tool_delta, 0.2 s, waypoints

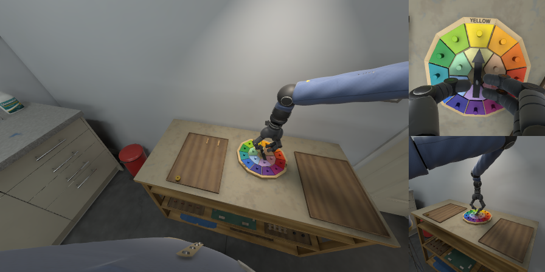R 355 632 527, -1 100 0, 100 1 -3, 21, tips 0 -22 159, 15 21 160, -15 21 160. Base. Camera 713, 0 70 71, 100 0 0

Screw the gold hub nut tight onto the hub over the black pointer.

R496488490500500500499t500500500i500500500m500500499 B500500500
